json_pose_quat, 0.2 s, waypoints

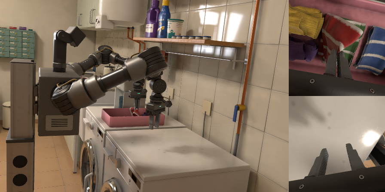R 504 -168 973, 0 0 -100, -82 -58 0, 41. L 575 317 946, 1 0 -100, -100 -1 -1, 4. Base. Camera -46 -1429 1375, 35 92 -18, 94 -34 8
{"right": {"position": [0.504, -0.168, 0.973], "rotation": [0.002, -0.887, 0.461, -0.001], "gripper": 0.041}, "left": {"position": [0.575, 0.317, 0.946], "rotation": [0.003, -0.709, 0.705, -0.004], "gripper": 0.004}, "base": [0.000, 0.000, 0.000]}

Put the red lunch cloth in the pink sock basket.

{"right": {"position": [0.505, -0.168, 0.973]}, "left": {"position": [0.570, 0.317, 0.943], "rotation": [0.002, -0.709, 0.705, -0.002], "gripper": 0.005}}
